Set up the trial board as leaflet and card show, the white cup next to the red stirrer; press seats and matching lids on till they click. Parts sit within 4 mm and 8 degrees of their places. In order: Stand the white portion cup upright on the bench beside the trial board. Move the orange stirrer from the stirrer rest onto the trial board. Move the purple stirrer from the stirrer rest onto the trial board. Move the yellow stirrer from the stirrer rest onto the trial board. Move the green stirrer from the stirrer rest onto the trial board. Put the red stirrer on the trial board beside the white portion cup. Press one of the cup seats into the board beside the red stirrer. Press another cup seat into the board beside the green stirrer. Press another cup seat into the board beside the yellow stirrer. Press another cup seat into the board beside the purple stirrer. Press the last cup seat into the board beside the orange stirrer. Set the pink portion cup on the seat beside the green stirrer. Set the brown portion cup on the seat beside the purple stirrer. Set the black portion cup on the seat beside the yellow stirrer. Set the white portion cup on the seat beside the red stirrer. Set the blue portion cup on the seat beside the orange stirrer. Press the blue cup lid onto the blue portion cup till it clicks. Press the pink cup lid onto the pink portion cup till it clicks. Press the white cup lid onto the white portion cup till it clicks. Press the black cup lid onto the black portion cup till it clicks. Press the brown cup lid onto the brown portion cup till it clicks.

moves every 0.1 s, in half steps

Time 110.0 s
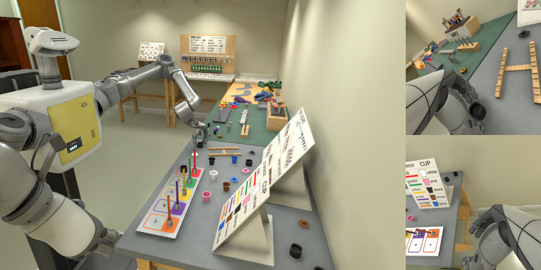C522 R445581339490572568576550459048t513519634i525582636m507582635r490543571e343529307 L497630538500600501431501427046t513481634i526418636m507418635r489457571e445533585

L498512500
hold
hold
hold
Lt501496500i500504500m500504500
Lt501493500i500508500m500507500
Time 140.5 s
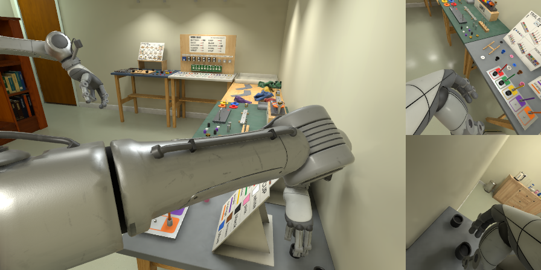C522 R565623367503600498473499404047t513520634i525582636m507582635r490543571e536530329 L399552461530572438460450423046t513481634i526418636m507418636r489457571e298498426

hold
hold
R502516498
R502534500
R500540500
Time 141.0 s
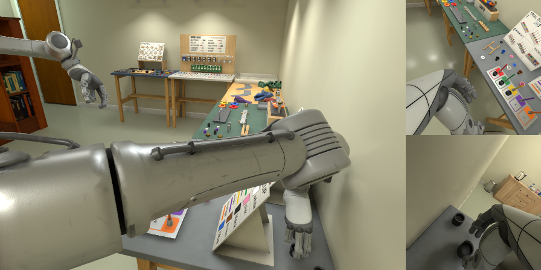C522 R566627368503600498473499404047t513520634i525582636m507582635r490543571e535533330 L399552461530572438460450423046t513481634i526418636m507418636r489457571e298498426

R498532500
R498516498502502500500
R498506496
hold
hold
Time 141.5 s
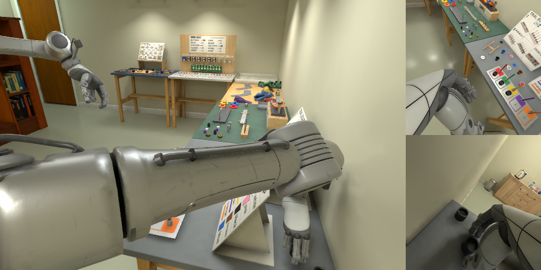C522 R565631368503600499472500404047t513520634i525582636m507582635r490543571e534537330 L399552461530572438460450423046t513481634i526418636m507418636r489457571e298498426

Rt500502500i500498500m500499500
Rt501506500i500494500m500495500
Rt501509500i500491500m500492500
Rt501505500i500495500m500490500
Rt501504500i500494500m500495500
